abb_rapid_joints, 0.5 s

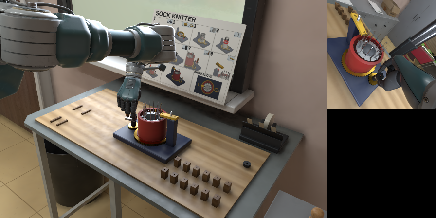R joints 78 18 -107 63 -73 99 29, 505 -99 86, 1 0 -100, -96 -27 -1, 8, tips 9 31 125, 21 62 126, 6 45 70, -10 42 62, -21 41 57. Torso joints 813. Base. Camera -298 -619 636, 79 39 -48, 46 -89 4
MoveAbsJ [78.1,18.5,-106.6,63.3,-73.5,98.7,28.5], vmax, fine, tool0;
g_MoveTo 7.6;
Set_thumb [8.8,31.1,124.7];
Set_index [21.4,62.2,125.6];
Set_middle [6.4,45.2,69.6];
Set_ring [-10.1,41.8,61.8];
Set_little [-21.2,40.6,56.5];
Set_torso [813.4];
Set_base [0.0,0.0,0.0];

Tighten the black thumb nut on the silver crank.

g_MoveTo 10.1;
Set_thumb [17.3,26.4,124.4];
Set_index [14.7,67.1,125.2];
Set_middle [6.4,45.2,68.7];
Set_ring [-10.2,41.7,61.3];
Set_little [-20.8,40.6,56.7];
Set_base [0.0,-0.1,0.0];
